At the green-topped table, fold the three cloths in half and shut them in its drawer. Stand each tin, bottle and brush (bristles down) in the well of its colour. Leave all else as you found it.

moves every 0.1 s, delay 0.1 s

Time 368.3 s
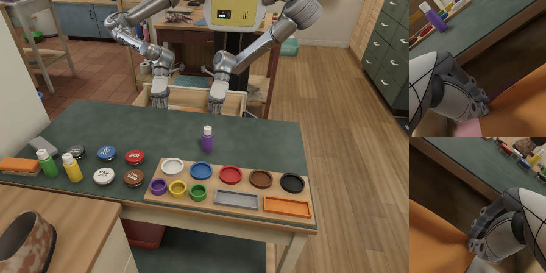C539 R457657492504599489485489402000t518544632i525559634m507560635r488556632e396595583 L509657483493599490517511598000t517460636i525447635m506447637r489449632e586556499

R501487502500501500500t500506498 L501487501t502484495e500489500
R501486502501501499500t500506498e500497498 L501486502501500501500t502484495e502489500
R501485502t500506498e498493498 L501485502t502484495
R501486503t500506498 L502486503t502484495
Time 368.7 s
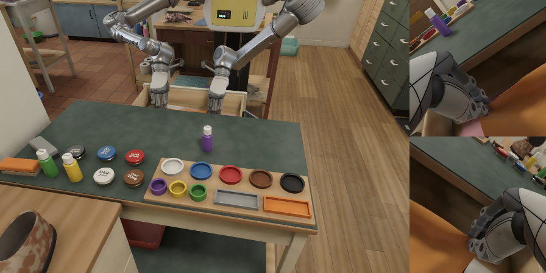C539 R457652492505599489484490402000t518544632i525559634m507560635r488556632e396593583 L509651483492599491517510598000t517460636i525447635m506447637r489449632e587551499

R501485503t500506498 L501486503t502484495
R502485503501501499500t500506498 L501485503501500500500t502484495
R501485503t500506498 L502486503t502484495
R501485503t500506498 L502486503501500501500t502484495
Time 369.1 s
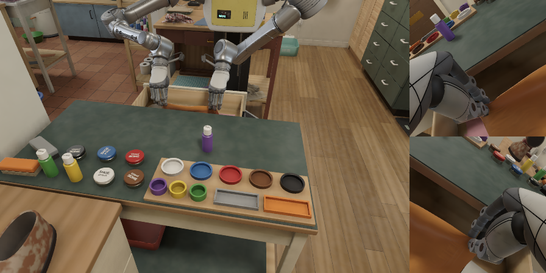C539 R457646493506599490483491402000t518543632i525559634m507560635r488556632e394590582 L509646484492599492517509598000t517460636i525447635m506447637r489449632e588547499

R502485505501499499500t500506498 L502485505501501501500t502484495e503487501
R502485506t500506498 L502484506502501500500t502484495
R502484508502500499500t500506498 L502484508502500500500t502484495
R502484509t500506498 L502485509502500500500t502484495
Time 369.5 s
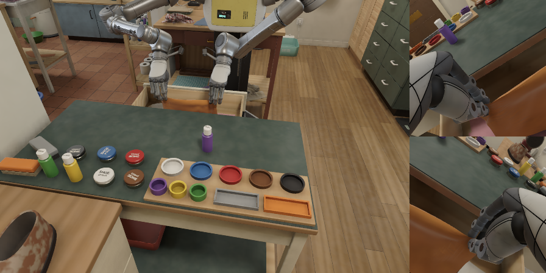C539 R458640495507599491483492402000t518543632i525559634m507560635r488556632e393586583 L509640486491599494517508598000t517460636i525447635m506447637r489449632e590541499

R503485510502500499500t500506498 L503486511502500500500t502484495
R503488511t500506498 L503487511502500500500t502484495
R502490512502500500500t500506498 L502489512t502484495
R502493513502500500500t500506498 L503493513502500500500t502484495e500494501
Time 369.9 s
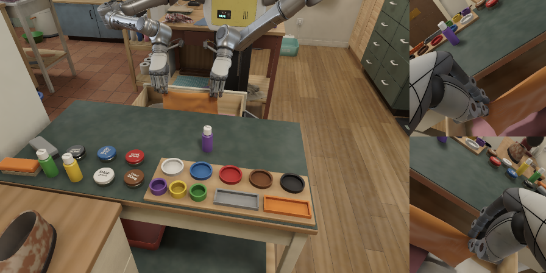C539 R458634499508599494483495402000t518543632i525559634m507560635r488556632e391582583 L510634490491600496517505598000t517460636i525447635m506447637r489449632e592537500

R503495513t500506498 L503496513t502484495e498495501
R503497514502500499500t500506498 L503498514502500500500t502484495e497497501
R504498515t500506498 L503498515t502484495
R504498517501500500500t500506498 L504498517501500500500t502484495
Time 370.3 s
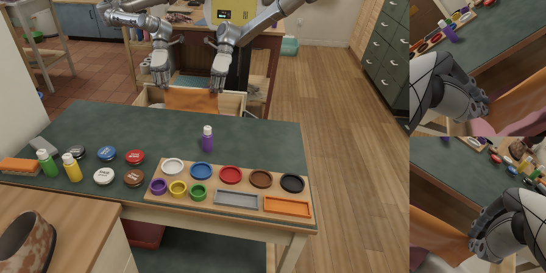C539 R459633505509600496483498402000t518543632i525559634m507560635r488556632e390579586 L511633496491600499517503598000t517460636i525447635m506447637r489449632e591534500

R504498518501500500500t500506498 L504498518501500500500t502484495
R504498520t500506498 L504499520t502484495
R504498520501500500500t500506498 L503499519501500500500t502484495
R504499519t500506498 L503499519t502484495e495499500
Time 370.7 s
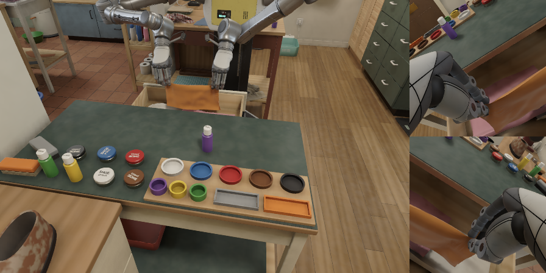C539 R460633513509600497483498402000t518544632i525559634m507560635r488556632e389578589 L512632504491600500517502598000t517460636i525447635m506447637r489449632e591535500

R503499516502500500500t500506498 L503499517501500499500t502484495
R503499513t500506498 L503499513t502484495
R503499509t500506498 L503499509t502484495
R502499505t500506498 Lt502484495
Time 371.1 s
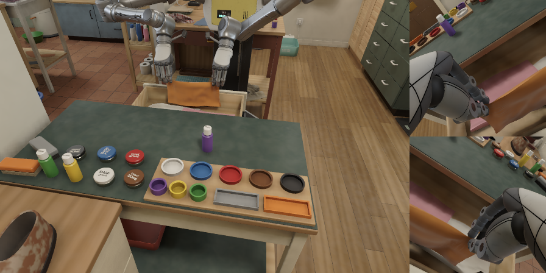C539 R461632519509600499483500402000t518544632i525559634m507560635r488556632e388576592 L513632510492600501517501599000t517460636i525447635m506447637r489449632e588535500

Rt500506498 Lt502484495
Rt500506498 Lt502484495
Rt500506498 Lt502484495
Rt500506498 Lt502484495
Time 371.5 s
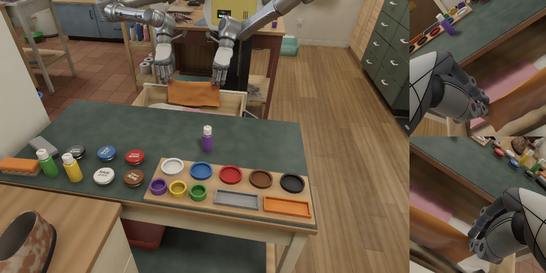C539 R461632519509600499483500402000t518544632i525559634m507560635r488556632e387576592 L513632510492600501517500599000t517460636i525447635m506447637r489449632e588535500

Rt500506498 Lt502484495
Rt500506498 Lt502484495
Rt500506498 Lt502484495
Rt500506498 L501499501500500501500t502484495
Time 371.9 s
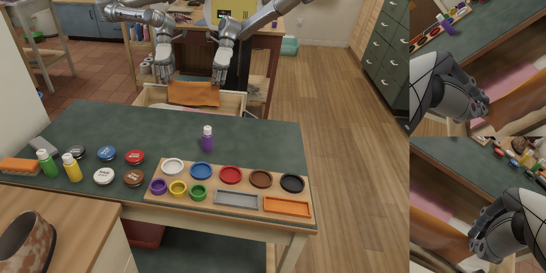C539 R461632519509600499483500402000t518544632i525559634m507560635r488556632e387576592 L513632510492600501517500599000t517460636i525447635m506447637r489449632e588535500

Rt500506498 Lt502484495
Rt500506498 Lt502484495
Rt500506498 Lt502484495
Rt500506498 Lt502484495
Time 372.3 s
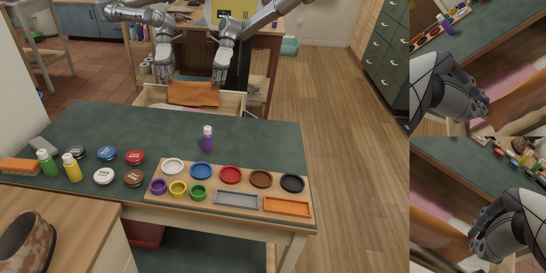C539 R461632519509600499483500402000t518544632i525559634m507560635r488556632e387576592 L513632510491600501517500599000t517460636i525447635m506447637r489449632e589535500

Rt500506498 Lt502484495
Rt500506498 Lt502484495
Rt500506498 Lt502484495
Rt500506498 Lt502484495
R501497500t500506498 L500498500t502484495
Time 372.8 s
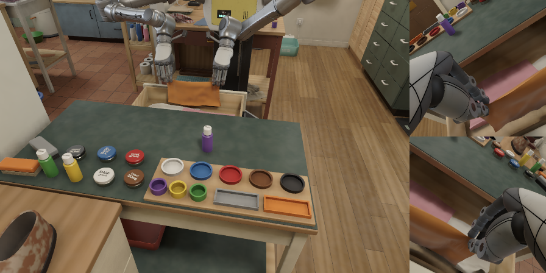C539 R461632519509600499483500402000t518544632i525559634m507560635r488556632e387576592 L513632510491600501517500599000t517460636i525447635m506447637r489449632e589535500

R500494499t500506498 L499495499t502484495
R498489498t500506498 L498490498t502484495
R496484496t500506498 L497485496t502484495
R495480493t500506498 L496481494t502484495e501482504
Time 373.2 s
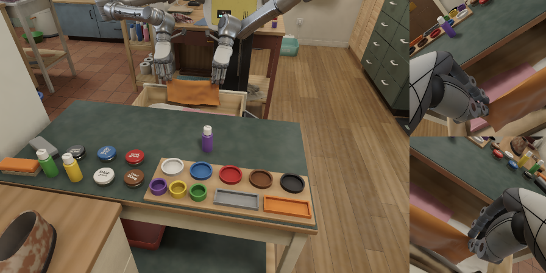C539 R461630519509600499483500402000t518544632i525559634m507560635r488556632e387575592 L512630509491600501517500598000t517460636i525447635m506447637r489449632e589534500

R494478492t500506498 L494479492t502484495e500480505
R493478490t500506498 L493479490t502484495e500481505
R492479489t500506498 L492480489t502484495
R492481487t500506498 L492481488t502484495
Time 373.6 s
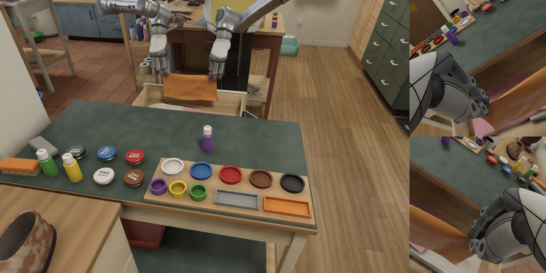C539 R457621514509600499483500402000t518544632i525559634m507560635r488556632e386569591 L509621505491600501517500599000t517460636i525447635m506447637r489449632e589526502

R491483487t500506498 L491483486t502484495
R490485486t500506498 L491486486t502484495
R490488485499500500500t500506498 L490488486t502484495
R489490485t500506498 L489490485t502484495
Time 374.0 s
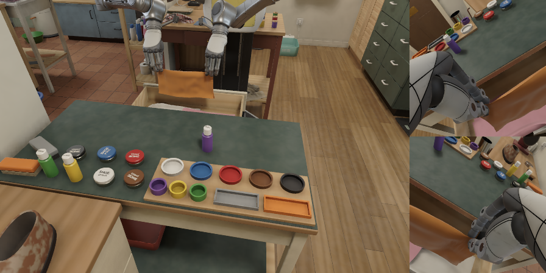C539 R453614508509600499483501401000t518544632i525559634m507560635r488556632e386565590 L505615499491600501517500598000t517460636i525447635m506447637r489449632e589521504

R487491483t500506498 L487491482t502484495e493495502
R485492481t500506498 L485491480t502484495
R483493479t500506498 L483492479t502484495
R482493478t500506498 L481493478t502484495
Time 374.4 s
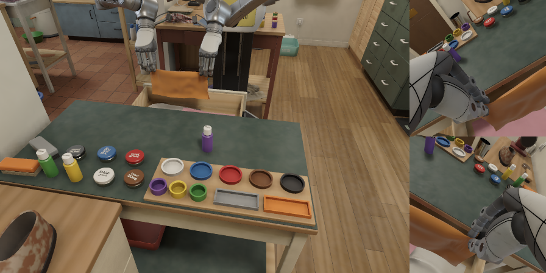C539 R447611500509600499483500401000t518544632i525559634m507560635r488556632e386563590 L499612491491600502517500599000t517460636i525447635m506447637r489449632e586519505

R482493476t500506498 L482494476t502484495
R482494475t500506498 L483495475t502484495e486503501
R484496475t500506498 L485495475t502484495
R487497475t500506498 L487495475t502484495
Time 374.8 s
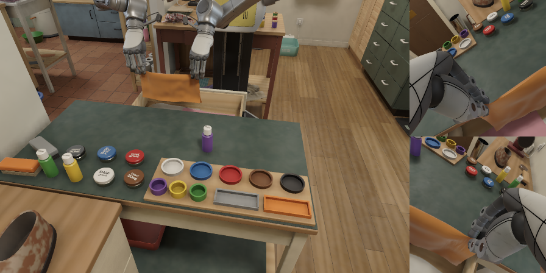C539 R439609490509600499483500401000t518544632i525559634m507560635r488556632e387564586 L491610480492600502517500598000t517460636i525447635m506447637r489449632e581519505

R491497476t500506498 L491497476t502484495
R494499476t500506498 L494499476t502484495
R496502476t500506498 L496503476t502484495e492508499
R497506477t500506498 L497506476t502484495e492511498
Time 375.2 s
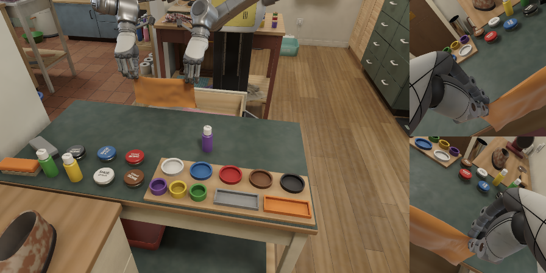C539 R435609479509600499483501401000t518544632i525559634m507560635r488556632e389566580 L486609470492600502517500598000t517460636i525447635m506447637r489449632e578522505

R497509477t500506498 L498509477t502484495e492515497
R498511478t500506498 L498512478t502484495
R498512480t500506498 L498512479t502484495
R498511481t500506498 L498511481t502484495
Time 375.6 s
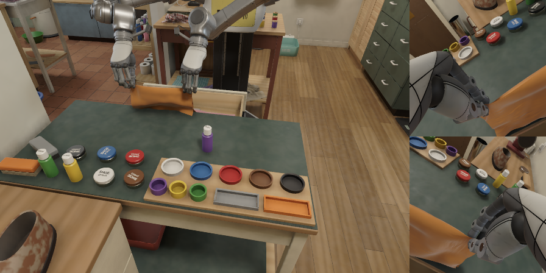C539 R433613469509600499483501401000t518544632i525559634m507560635r488556632e393570573 L485614459492600502517500598000t517460636i525447635m506447637r489449632e575526504

R498511483t500506498 L498510483t502484495
R499511485t500506498 L498510485t502484495
R499510486t500506498 L499511485t502484495
R499510486t500506498 L499511486t502484495
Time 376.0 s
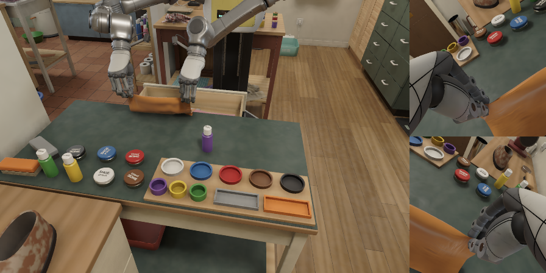C539 R432619461509600499483501401000t518544632i525559634m507560635r488556632e396574567 L484619452492600502517500598000t517460636i525447635m506447637r489449632e572533503

R499510486t500506498 L499511487t502484495e490515500
R499510487t500506498 L499510487t502484495e489513501
R499509488t500506498 L499509488t502484495
R499510488t500506498 L499509488t502484495
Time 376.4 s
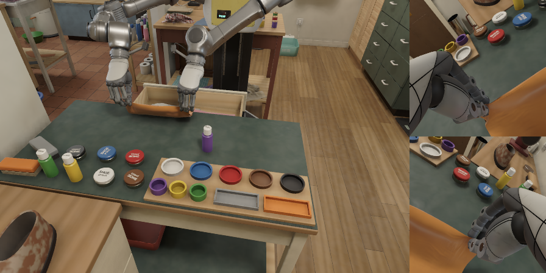C539 R431624455509600499483500401000t518544632i525559634m507560635r488556632e400576563 L483624446491600502517500598000t517460636i525447635m506447637r489449632e569538503

R499510489t500506498 L500510489t502484495
R499510490t500506498 L500511490t502484495
R499510490t500506498 L500511490t502484495
R500511491t500506498 L500511491t502484495
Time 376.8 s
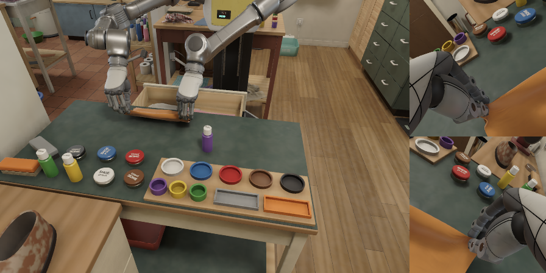C539 R430628450509600499483500401000t518544632i525559634m507560635r488556632e403579559 L482629440491600502517500598000t517460636i525447635m506447637r489449632e567544503

R500511491t500506498e511511490 L499511491t502484495
R500511492t500506498 L500511492t502484495
R499510494t500506498 L500510494t502484495
R500508495t500506498 L500508495t502484495
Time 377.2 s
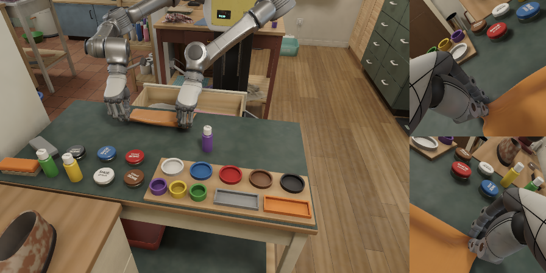C539 R430634446509600499483500401000t518544632i525559634m507560635r488556632e406582556 L481634436491600502517500598000t517460636i525447635m506447637r489449632e564550504

R501506496t500506498 L501506497t502484495
R501503498t500506498 L501503498t502484495
R501501500t500506498 L501501500t502484495
Rt500506498 Lt502484495
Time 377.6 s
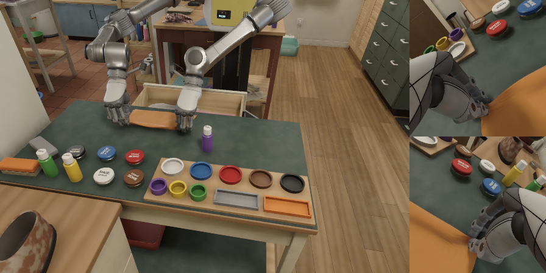C539 R429636444509600498483500401000t518544632i525559634m507560635r488556632e408584555 L481637434491600501517500598000t517460636i525447635m506447637r489449632e562553504

Rt500506498 Lt502484495
R501498501t500506498 Lt502484495
Rt500506498 Lt502484495
Rt500506498 Lt502484495
R501498501t500506498 Lt502484495
Rt500506498 Lt502484495
Rt500506498 Lt502484495
Rt500506498 Lt502484495
Rt500506498 Lt502484495
Rt500506498 Lt502484495m500505497
R502498502t500504499i499498499r500501500 L502499503t502487496i498505498m500503498r500498500
R502498503t499499501i500501500m500501500r500505500 L503499504t501490497i499503499m500501498
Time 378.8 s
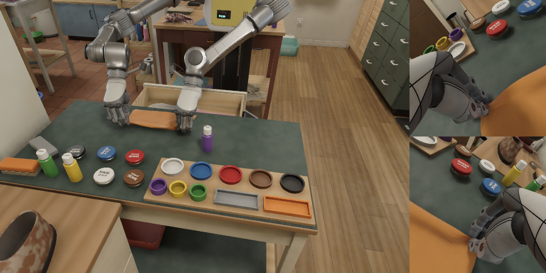C539 R429636444509600498483500401000t518544632i525559634m507560635r488556632e408584555 L481637435491600501517500599000t517460636i525447635m506447637r489449632e562554504

R502498504t498492502i500507501m500506501r500511500 L503498504t501496499i500495501m500496499r500494500
R502498504t499494502i500504501m500504501r500507500 L502497504t501494499i500498500m500498499r500497500
R501496504t499492501i500506501m500506500r500506500 L501496505t501497499i500494500m500495500r500495500
R501494504t500498500i500501500m500501500r500501500 L502495504t501494499i501494501m500499500r500499500
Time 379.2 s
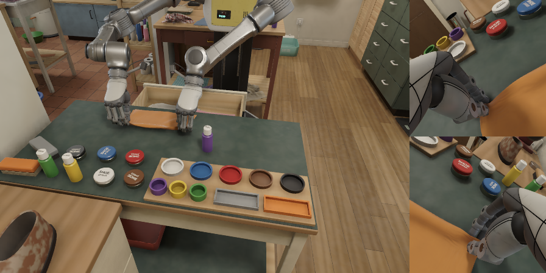C539 R430636445509600498483500401010t517538634i525564635m507564635r488564631e407584555 L481637436491600501517500599000t517459636i525445636m506445635r489444631e563553504

R501491504t499496500i500504500m500503500r500504500e501500498 L502491504t500498498i500490499m500496500r500496500e497494501
R502488504t499494500i500506500m500506500r500506500e500497498 L502488504t499504498i500490497m500494499r500494500
R502483503t499491500i500509500m500509500r500509500 L502483503t498510499i499493499m500491500r500492500
R502479502 L502480502t498512500i500494500m500490500r500491500
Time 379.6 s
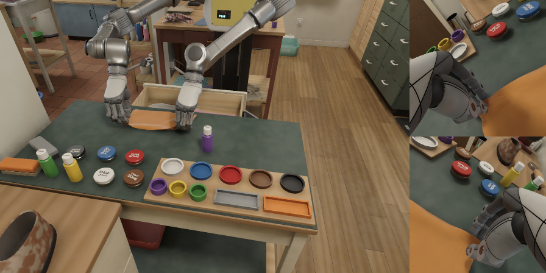C539 R430633446509600498483500402019t516533634i525568635m507568635r488569631e406583556 L482634437491600501517500599003t517457634i525436635m506440635r489440631e564549504

R505480505 L504481506t498512501i500494501m500489500r500491500
R508484510500500501500 L508485511t498509501i500494501m500492500r500490500
R511488514 L511487515500500499500m500495500
R514490516 L513489517i500498500
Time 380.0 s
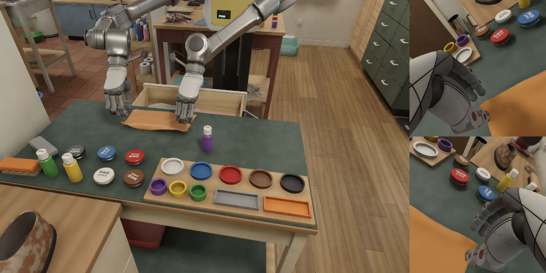C539 R431626448508600498483500402032t515527634i525575635m507575635r488575631e404579557 L483627439491600501517501599027t515471634i525427635m506427635r489428631e567543503

R515491518501500500500 L514492518e511487498
R517493519501500501500 L515493518500500499500
R519496520 L517496520
R521498522 L519499522501500499500
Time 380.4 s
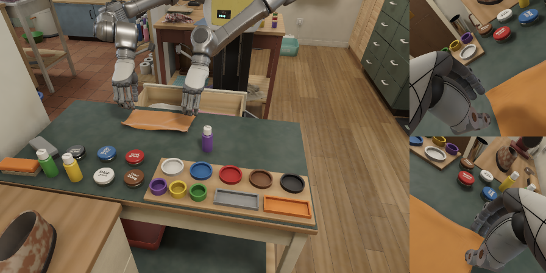C539 R437623455507600498483500402032t515527634i525575635m507575635r488575631e401577561 L488623446492600500517501599032t515473635i525426635m506425635r489424631e574536502

R524500525501500501500 L522500524501500499500
R527502528e499505504 L525501527500500498500e519491499
R531503530501500501500e500507502 L529503530500501498500e521491499
R534504531502501502500e502506499 L530505532501501498500e523494499
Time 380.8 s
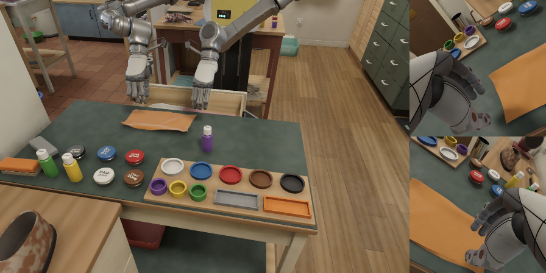C539 R447623465506600498482500402032t515527634i525575635m507575635r488575631e399577564 L497623456494600500517501599032t515473635i525425635m506425635r489424631e583532501

R535505532 L531506532501501498500e523497499
R535506533502501501500 L532507532e522497500
R532508533502501501500 L529508532501500498500e518499500
R529508531501501502500 L526509531501500498500
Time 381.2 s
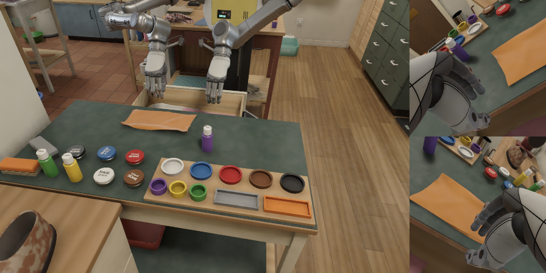C539 R459625477504600499481500402032t515527634i525575635m507575635r488575631e399579564 L508625468496600500518501598032t515473635i525425635m506425635r489424631e594529501

R525508528 L522510528500501498500
R521510526502501501500 L518511526
R517513526 L515514525
R516517526502501501500 L514519525501501498500e501513498
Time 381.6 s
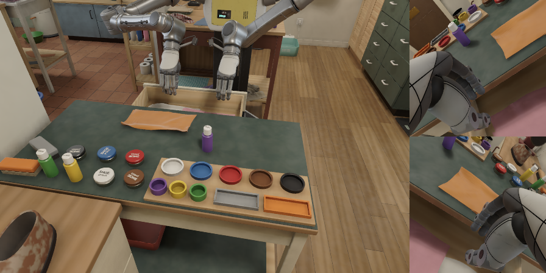C539 R471630491502600501479501402032t515527634i525575635m507575635r488575631e401582563 L519630481498600499519501598032t515473635i525425635m506425635r489424631e600531501

R515521526 L513522524500501498500e499516497
R514523525501501500500 L512525524e500521496
R512525523501501500500 L510527522e500525496
R511525520501501501500 L509528519499501500500e498527497
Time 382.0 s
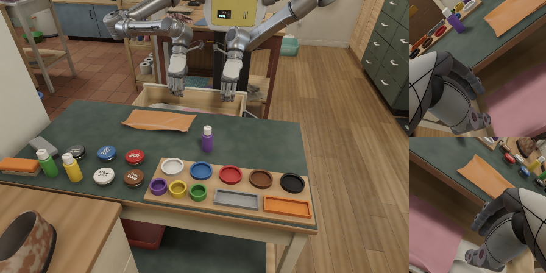C539 R476638502501600502478502403032t515527634i525575635m507575635r488575631e403588565 L524639491499600499520501598032t515473635i525425635m506425635r489424631e601538500

R509524516501501501500 L507526514e496524498
R506522511 L505523511e497523499
R503520507 L503520506e499520499
R502517503 L502518503
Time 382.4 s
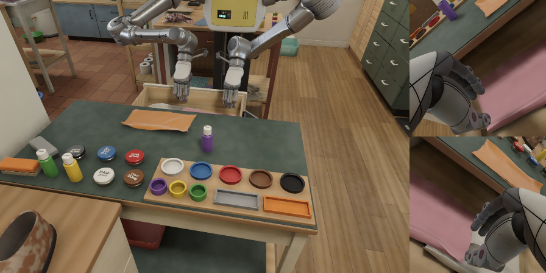C539 R480649509501600503476503403032t515527634i525575635m507575635r488575631e405596566 L526650497499600498521502598032t515473635i525425635m506425635r489424631e600549499

R501515501 L501516501
R500515501 L501516501
R500514500 L501514500
R501513501 L501514501e496510500
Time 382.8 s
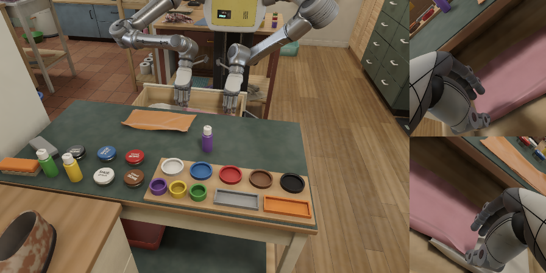C539 R480656509501600503476504403032t515527634i525575635m507575635r488575631e406599568 L527657498499600498521502598032t515473635i525425635m506425635r489424631e600556498

R501513501 L501513501e495511501
R501512501e504507504 L500512501
R501509501e503507504 L500510500500500500500
R500509501 L501510501
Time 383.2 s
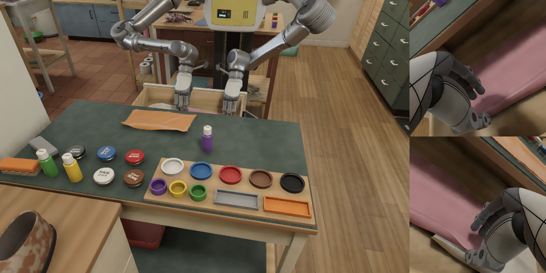C539 R480662509501600503476504403032t515527634i525575635m507575635r488575631e407602570 L527663498499600498521502598032t515473635i525425635m506425635r489424631e598560499

R500505500 L501505500
R501504501 L501504501
R501502500 L501502501
hold
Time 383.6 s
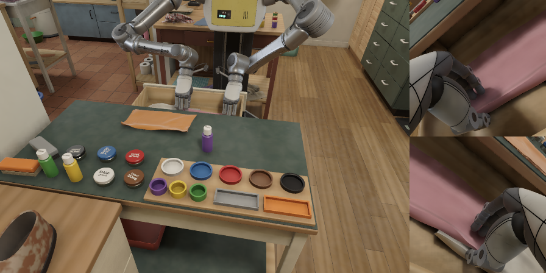C539 R480665509501600503476504403032t515527634i525575635m507575635r488575631e407604571 L527667498500600498521502598032t515473635i525425635m506425635r489424631e598563499

hold
R501499501 Li500499500m500499500
Rm499501500
hold
R501500501 L500500500
Lm500500501
hold
Lt500500499
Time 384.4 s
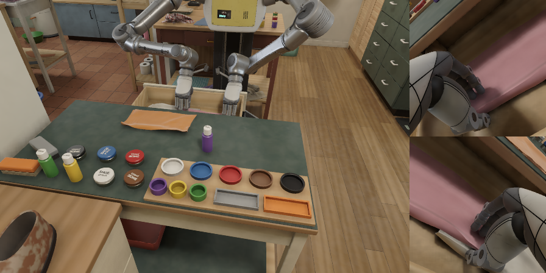C539 R480666509501600503476503403032t515526634i525575635m506575635r488575631e407604571 L527667498500600498521502598032t515473634i525425635m506425635r489424631e598563499

Rm501501501
R500499500501500500500t500501500m501501500r500498500 Li500501500
R501499499504500500500t500506499i500498500m500499500r500495500 L500501501m501499500
R501499498506500499500t500503500m500498500r500497500 L501501502t500498500i500502500m500502500r500502500
R501498497506500499500t500501500i501500500m500500501r500497500 L501501503i500501500m500501500r500505500
R501498498504500499500t500504499i500498500m500499500r500497500 L501501503t500501500r500501500
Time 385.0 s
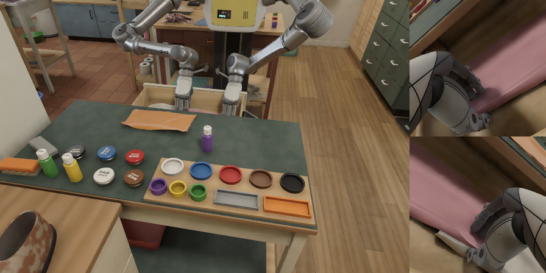C539 R480666509501600508476508403028t515530634i525573635m506574635r488572631e408603569 L527667498500600498521502598031t515473634i525426635m507426635r489425631e598564499

R501498500503500499500t500501500m500498500r500498500 L501501504t500499500i500503500m500503500r500502500
R501499501502500500500t501503500i500496500m500495500r500497500 L502501505t500497500i500505500m500505500r500504500
R501499502501500500500t500502501i500496500 L502501505
R502499503t500503500i500496500m500495500r500496500 L502501504t500497500i500505500m500504500r500505500
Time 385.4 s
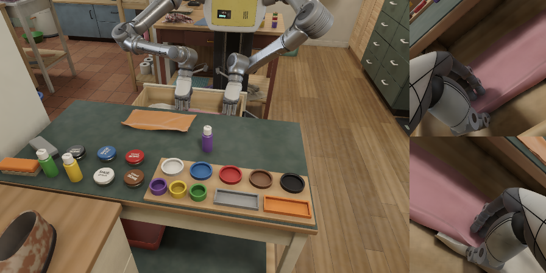C539 R480665508502599513476513404024t515531634i525571635m506571635r488569631e408602568 L527667499499600498521502598027t515472634i525428635m506429635r489428631e598564499

R502498503t501504500i500496500m500495500 L501501504t500497500i500505500m500504500
R502499503t501504500i500496500m500495500r500496500 L501501504i500505500m500504501r500505500
R501499503499500500500i500495500m500496500 L502500504t500497501i500506500m500504501
R501498504498500501500t501504500i500495500m500496500r500496500 L502500504t501495501i500506500m500505500r500505500
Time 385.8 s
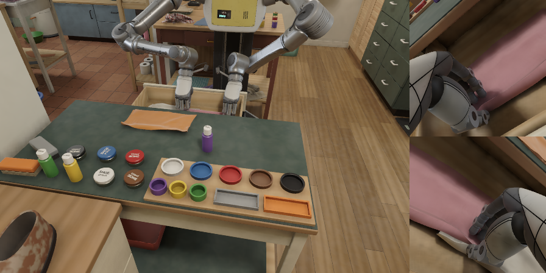C539 R481665509502599513476514404014t516536634i525566635m506565635r488565632e408602568 L527667500499600498521502598019t516468634i525433636m506434635r489434631e598564499

R501498504498500501500t500501500i500499500m500499500r500496500 L502500504
R501498503498500501500t500505498i500498499m500498499r500495500 L502500504t501493500i500505500m500506500r500505500
R501498503497500500500t500501500i500498500m500498500r500498500 L502500504t501493500i500506500m500506500r500505500
R501498503t500503500i500496500m500495500r500496500 Lt501492499i500507499m500506499r500505500e503506501
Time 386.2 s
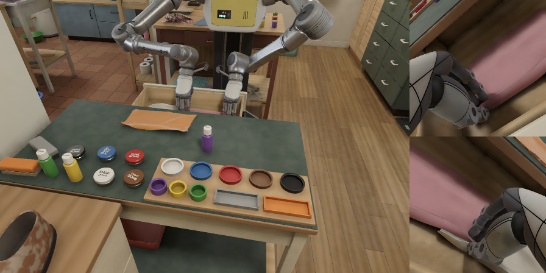C539 R481665510502599511476511403007t517539634i525562635m506562635r488560632e408603569 L527667501500600498521502598010t516464635i525439636m506438636r489439632e598565499

Rt500501501r500494500 Lt501493499i500507499m500507499r500506500
Rt500503501i500495500m500495500 Lt501493499i500506498m500506499r500506500
Rt501504500i500496500m500495500r500495499 Lt501494500i499505499m500506500
Rt501505500i500495500m500495500 L501500501t501494498m500502499
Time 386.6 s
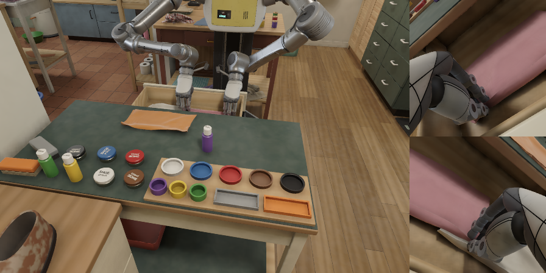C539 R481664511502600509476509403000t517541634i525558635m506557635r488554632e407603570 L527667502500600498521502598000t517460635i526445636m507444636r489447632e599566499

R501497501499500500500t501507499i500494499m500495499 L501498501t502488496i498506498m500504498e505505501
R501495501m500496499 L501496500t502483495i497509497m499506497e508505501
R501493501498500500500t501507499i499497499m500498499 L502492500500500501500t502483495i497509497e508498500
R500491501t501507498i498496499m500498499 L501490501501500502500t502483495
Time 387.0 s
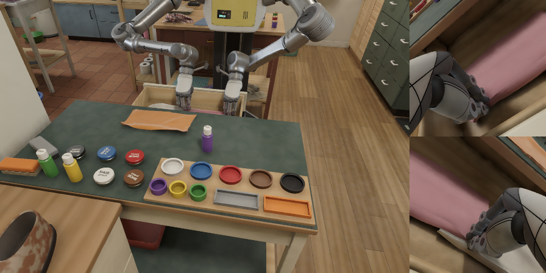C539 R481664511502600508476508403000t517544635i526554636m507552636r488551631e407603570 L527666502500600498521502598000t517459635i526446636m507445636r489449632e601567499

R500490501498500499500t501512496i498493498m500496498 L501488501t502484494
R501489501497500499500t502514495i498491497m499495498 L501487500501500501500t502484494
R501490501t501514495 L501487500t502484494
R501491501498500499500t501513495 L500489501501500501500t502484495
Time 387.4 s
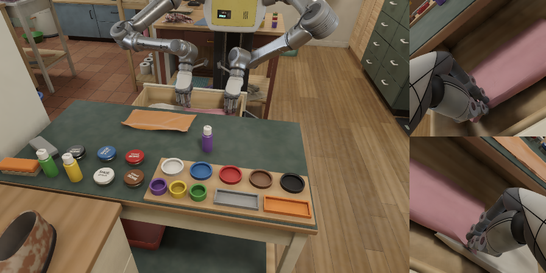C539 R481660511503600505476505403000t518545635i526554636m507552636r488551631e406601570 L528661502498600500521501598000t517458635i525446636m506446636r489449632e603564499

R501493501t500501500i499501500m500503500r500504500 L501492501t502484495
R500495501 L501495500t502484495
Lt502484495
Lt502484495
